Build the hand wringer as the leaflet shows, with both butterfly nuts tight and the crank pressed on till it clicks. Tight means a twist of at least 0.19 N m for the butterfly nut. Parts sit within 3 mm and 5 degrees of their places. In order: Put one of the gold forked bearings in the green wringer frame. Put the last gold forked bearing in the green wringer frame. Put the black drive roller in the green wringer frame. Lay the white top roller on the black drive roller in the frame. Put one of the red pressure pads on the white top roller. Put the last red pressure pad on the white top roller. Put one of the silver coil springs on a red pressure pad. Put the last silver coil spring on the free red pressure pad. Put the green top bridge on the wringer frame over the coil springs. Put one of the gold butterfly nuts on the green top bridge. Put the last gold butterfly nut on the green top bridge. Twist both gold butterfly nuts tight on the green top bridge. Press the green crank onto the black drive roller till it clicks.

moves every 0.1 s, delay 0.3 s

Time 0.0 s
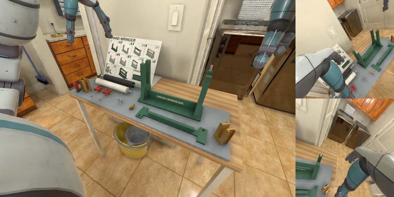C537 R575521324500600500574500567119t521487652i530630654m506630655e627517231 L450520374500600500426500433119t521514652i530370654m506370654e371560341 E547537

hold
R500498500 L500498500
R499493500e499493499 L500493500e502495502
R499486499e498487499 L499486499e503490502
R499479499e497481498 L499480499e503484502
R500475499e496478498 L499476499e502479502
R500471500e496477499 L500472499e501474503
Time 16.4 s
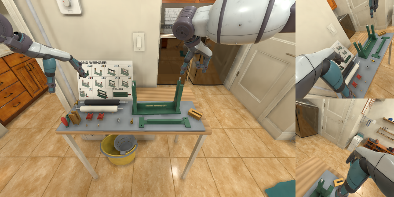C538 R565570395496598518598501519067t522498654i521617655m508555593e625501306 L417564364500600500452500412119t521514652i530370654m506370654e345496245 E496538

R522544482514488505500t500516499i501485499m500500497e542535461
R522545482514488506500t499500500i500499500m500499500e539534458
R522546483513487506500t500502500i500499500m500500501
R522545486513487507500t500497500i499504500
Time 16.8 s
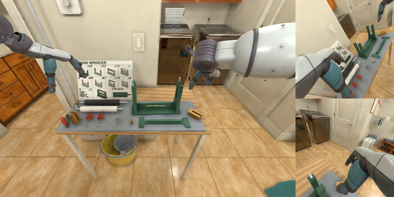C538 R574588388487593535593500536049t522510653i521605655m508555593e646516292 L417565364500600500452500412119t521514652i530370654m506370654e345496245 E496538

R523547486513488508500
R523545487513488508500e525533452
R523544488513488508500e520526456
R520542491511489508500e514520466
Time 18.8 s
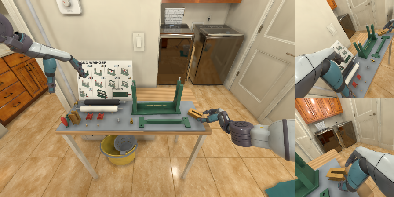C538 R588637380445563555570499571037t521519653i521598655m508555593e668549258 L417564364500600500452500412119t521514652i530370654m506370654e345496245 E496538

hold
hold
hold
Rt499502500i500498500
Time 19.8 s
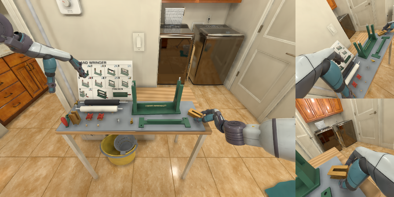C538 R585640382445563555570500571026t522526653i522590655m508554593e666552264 L417565364500600500452500412119t521514652i530370654m506370654e345496245 E496538

Rt500503498i501494498m500500498
Rt501513496i503485495m500499496
Rt502524493i504475492
Rt501520494i503479493m500500496
Rt501523493i503476492m500500496
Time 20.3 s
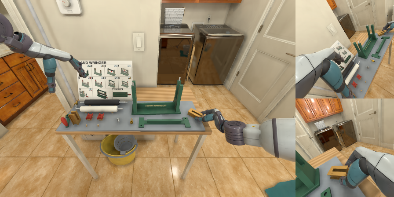C538 R585640383445563555570500571015t522533653i523583655m508555593e666552264 L417565364500600500452500412119t521514652i530370654m506370654e345496245 E496538

Rt501516496i503482495m500500496
Rt500509498i501489498m500500496
Rt500508498i501490498m500500496
Rm500500496
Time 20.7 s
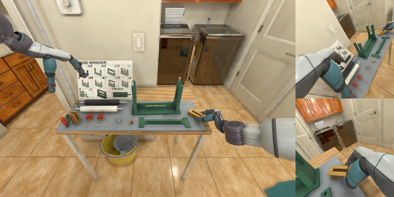C538 R585640383445563555570500571012t522536652i523581654m508554587e666552264 L417565364500600500452500412119t521514652i530370654m506370654e345496245 E496538

Rm500500496
hold
Rm500501498
hold
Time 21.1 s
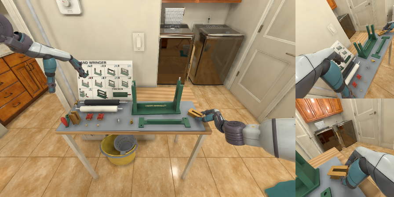C538 R585640383445563555570499571012t522535652i523582654m509554582e666552264 L417565364500600500452500412119t521514652i530370654m506370654e345496245 E496538

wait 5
R500489500e503500493
R500478501499499499500e505500488
R500475501495497495500t501510498i502487497m500501499
R499478500491495491500t502513497i502485496
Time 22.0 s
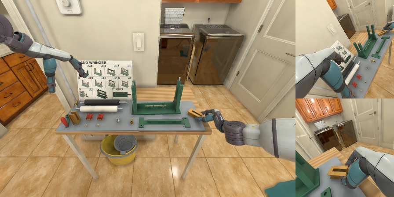C538 R585640383445563555570499571013t522535652i523582654m509555579e666552264 L417565364500600500452500412119t521514652i530370654m506370654e345496245 E496538

R499479501489493488500t502516496i503482495
R499481501488492487500t503519495i503481494
R498482500489492486500t503522494i504478493
R497482499489493486500t504524492i504476491
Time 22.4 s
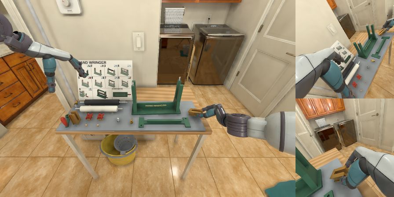C538 R585632383448570548568500573013t521535652i523581654m509556578e667549261 L417564364500600500452500412119t521514652i530370654m506370654e345496245 E496538

R497482499489493486500
R496481499490492485500t504526492i504473491e491483518
R495482498490492485500t504526492
R494483497490493485500
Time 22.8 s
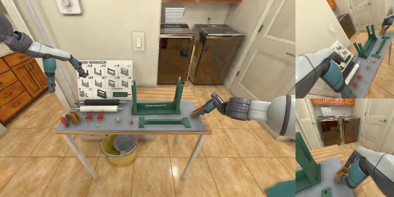C538 R585625382459586530560500580012t521535652i523580654m509556578e666543263 L417564364500600500452500412119t521514652i530370654m506370654e345496245 E496538

R495484496491493484500
R495485494492493484500
R494486493492493484500
R493488492492493484500
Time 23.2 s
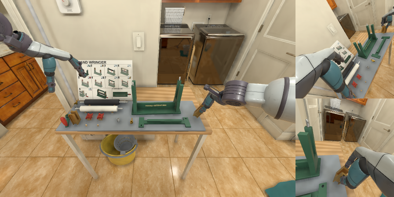C538 R584619380476596513551501586012t521535652i523580655m509556578e663536270 L417564364500600500452500412119t521514652i530370654m506370654e345496244 E496538

R492490491492493483500e485483523
R492492490493493483500e483482521
R492496489494493483500
R492501487494493483500
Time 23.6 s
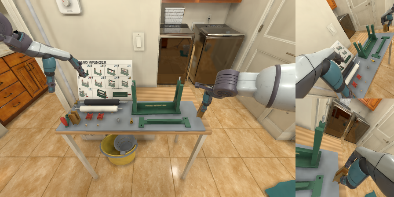C538 R582614376498600500541501591012t521535653i523580655m509556578e658531278 L417564364500600500452500412119t521514652i530370654m506370654e345496244 E496538

R492504489494493483500
R493508491494493482500
R494513494495493482500e476493527
R495514497496493483500e474494527
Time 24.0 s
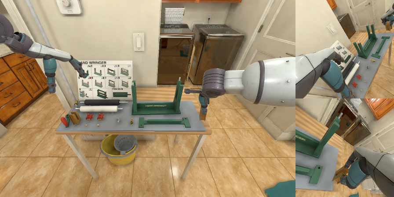C538 R580613371523597491532501595012t521535653i523580655m509556578e651526287 L417565364500600500452500412119t521514652i530370654m506370654e345496245 E496538

R496513499497493484500e475498525
R497511499497494486500e478498521
R497509499498496490500
R498507499499498494500
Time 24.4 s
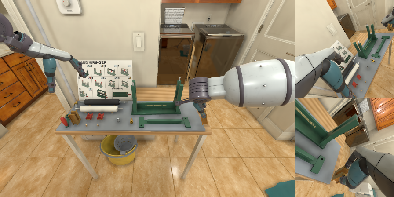C538 R579618368547587488522501598012t522535653i523580655m509556578e642523298 L417564364500600500452500412119t521514652i530370654m506370654e345496245 E496538

R498504500
hold
hold
R500498499
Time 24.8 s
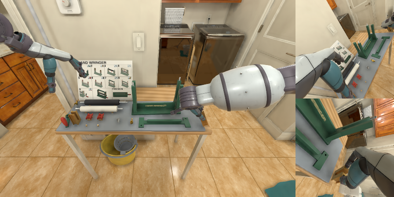C538 R579622368561579489516501599012t522535653i523580655m509556578e635524305 L417565364500600500452500412119t521514652i530370654m506370654e345496245 E496538

hold
hold
hold
R500499500500500501500
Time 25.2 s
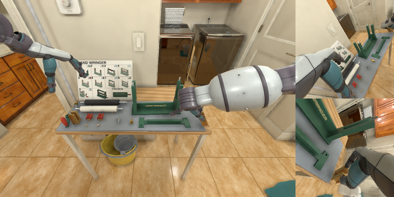C538 R579623368561579489516501599012t522535653i523580655m509556578e634524306 L417565364500600500452500412119t521514652i530370654m506370654e345496245 E496538

R501499499500500503500e509508493
R502498499501500504500e515512489
R502498498501500504500e514512489
R502499499501500504500e511507491
R502498500502500504500e511502490
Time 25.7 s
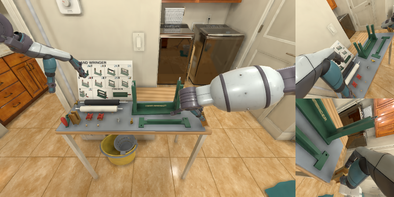C538 R579623368559580489516502599012t522535653i523580655m509556578e636525304 L417565364500600500452500412119t521514652i530370654m506370654e345496245 E496538

R502501498501500504500
R501495501502500505500
R502502498500500505500
R502498499501500504500
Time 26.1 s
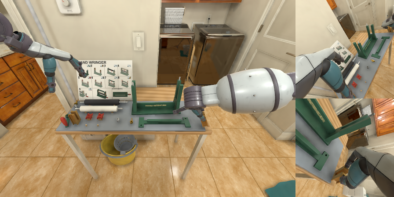C538 R580623367554583490516501599012t522535653i523580655m509556578e641529300 L417565363500600499452499412119t521514652i530370654m506370654e345496245 E496538

R502497499501500504500
R502498499501500505500
R502498499502500505500
R502499499502500505500
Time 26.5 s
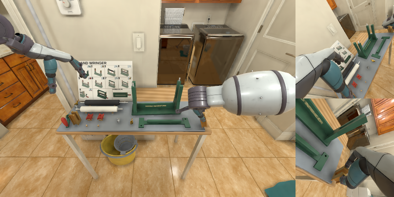C538 R580624368548587492516501599012t522535653i523580655m509556578e645531296 L417565364500600500452500412119t521514652i530370654m506370654e345496245 E496538

R502499499501500504500
R502498499501500504500
R502498500501500505500
R502498500501500505500
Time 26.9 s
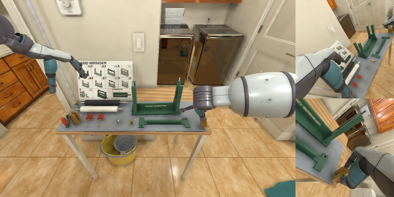C538 R581624368542591494516499599012t522535653i523580655m509556578e649532292 L417565364500600500452500412119t521514652i530370654m506370654e345496245 E496538

R502498499501500504500
R501499499501500504500
R501499499501500505500
R502499499501500505500e506500491
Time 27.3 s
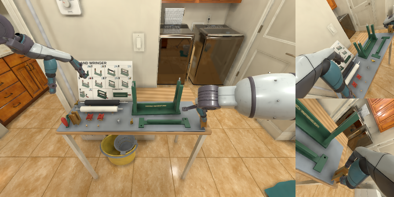C538 R582624367536593495516499599012t522535653i523580655m509556578e652533288 L417565364500600500452500412119t521514652i530370654m506370654e345496245 E496538

R502499499502500505500
R502498499502500505500
R502496500501500505500
R502498499501500504500
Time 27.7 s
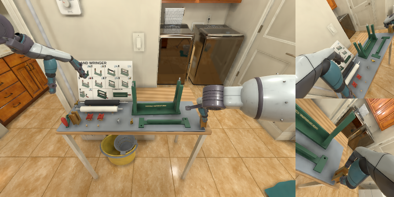C538 R582624367529595496516499599012t522535653i523580655m509556578e655533284 L417565364500600500452500412119t521514652i530370654m506370654e345496245 E496538

R502499499501500504500
R502500499501500504500
R501502500501500503500
R500504500
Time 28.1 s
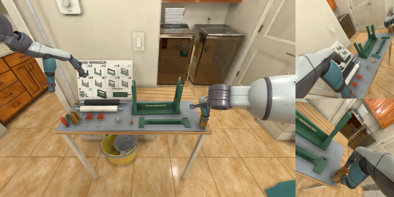C538 R583623367523597498516498599012t522535653i523580655m509556578e657534280 L417564364500600500452500412119t521514652i530370654m506370654e345496245 E496538

R500505500500500501500
R500503499
R500501499
R500498500
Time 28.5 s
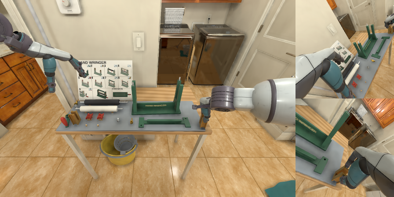C538 R583624367519598499516497599012t522535653i523580655m509556578e659535277 L417564364500600500452500412119t521514652i530370654m506370654e345496245 E496538

R500498500
hold
hold
hold
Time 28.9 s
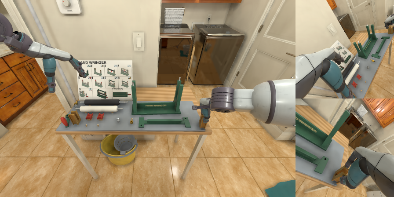C538 R583625367518598499516498599012t522535653i523580655m509556578e659535277 L417564364500600500452500412119t521514652i530370654m506370654e345496245 E496538

hold
R500500499t502515496i502485495
Rt500501500i500499500
Rt500499500i500501500
hold
Rt500499500
Ri500500499
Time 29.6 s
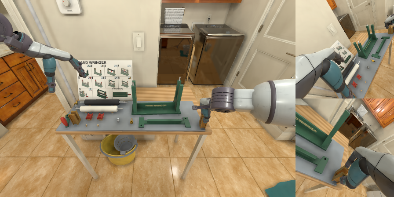C538 R583625367518598499516498599013t522535653i523581655m509556578e659536277 L417564364500600500452500412119t521514652i530370654m506370654e345496245 E496538

Rt501495500i500503500
Rt500491500i499509500m500499506
Rt500488500i498513500m500497509
Rt500489500i498517499m500499510
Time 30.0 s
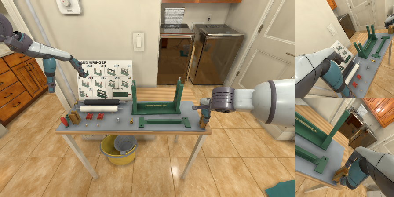C538 R583625367518598499516498599016t521533653i523583655m509556578e659536277 L417564364500600500452500412119t521514652i530370654m506370654e345496245 E496538

Ri499510499m500500508
Ri500503500m500501506
hold
hold
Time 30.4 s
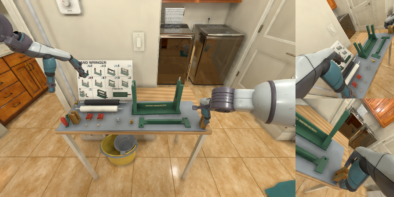C538 R583625367518598499516498599032t521522653i521596655m509554587e659536277 L417564364500600500452500412119t521514652i530370654m506370654e345496245 E496538

Ri500499500
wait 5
R499497500
R498491500
R497484500
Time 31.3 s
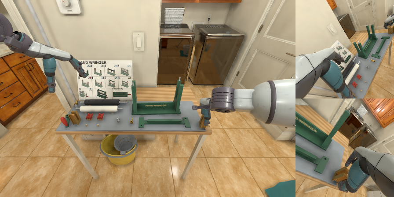C538 R583625367518598499516498599038t522518653i521599654m509554592e659536277 L417564364500600500452500412119t521514652i530370654m506370654e345496245 E496538

R496480500
R496480500
R498485500
R499490501
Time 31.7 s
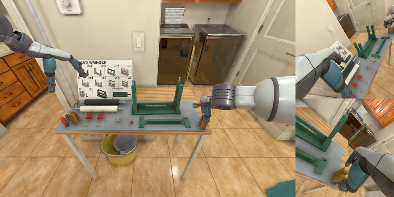C538 R582621367518598499516498599038t522518653i521599654m509554592e659535277 L417564364500600500452500412119t521514652i530370654m506370654e345496245 E496538

hold
hold
hold
Rt500499500i501501500m500500501
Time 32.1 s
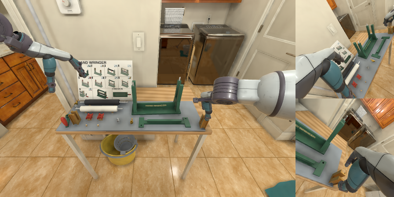C538 R581615367518598499516498599038t522518653i521599654m509554592e660533276 L417564364500600500452500412119t521514652i530370654m506370654e345496245 E496538

Rt499493501i502508501m499501511
Rt499482502i505515502m498509536
Rt500476500i507522500m499542556
Rt501476498i508519499m501566548
Ri508513498m502560525
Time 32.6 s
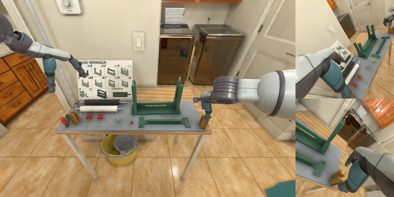C538 R581615367518598499516498599044t521514653i522603655m508554599e660533276 L417564364500600500452500412119t521514652i530370654m506370654e345496245 E496538

Rt500492498i505509498m502539505
Rm501517500
hold
hold
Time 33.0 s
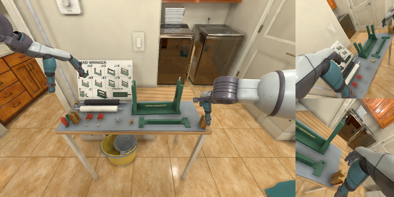C538 R581615367518598499516498599114t522488652i532626655m508619655e660533276 L417564364500600500452500412119t521514652i530370654m506370654e345496245 E496538

hold
hold
R500498500500496500500t500509501i500493501m500497500
R500496500500492501500t500512501i500489501m500493500e506497490
R500493500500488502500t500514501i500487501m500490500
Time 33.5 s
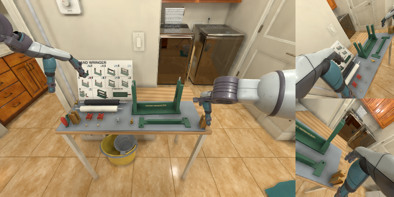C538 R581615367518598499516498599119t521486652i533630653m509630655e660533276 L417564364500600500452500412119t521514652i530370654m506370654e345496245 E496538

R501491500500484502500t500512500i500489500m500489500
R502490500500482502500t500511500i500490500m500489500
R502490500499482503500t500511500i500489500m500489500
R501490500499482503500t500508500i500489500m500489500
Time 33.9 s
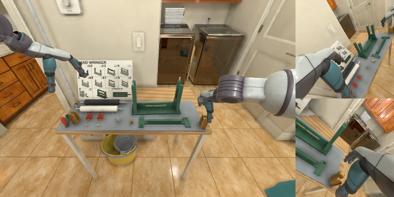C538 R581613367517599502503498600099t522500653i533617655m509622655e662532273 L417564364500600500452500412119t521514652i530370654m506370654e345496245 E496538

R501489501499481503500t500507500i500495500m500489500
R502489502499481502500i500495500m500495500
R503490504499481502500t500503500m500495500e505498489
R504493506499481503500t500502500i500498500m500499500e502497493 Le501497500
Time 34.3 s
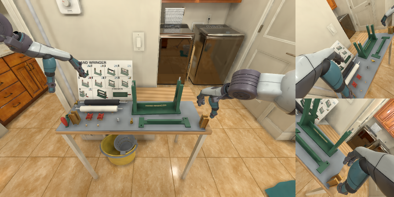C538 R581608367514599505476499597073t522512653i533604655m509608655e666534264 L417564364500600500452500412119t521514652i530370654m506370654e345496245 E496538

R505496508498482503500t500511500i500494500m500494499
R505502508498482502500t500501500i500499500m500498500
R504504508498482502500t500507500i500496500m500495500
R504508505498481502500t500495500i500502500m500501500
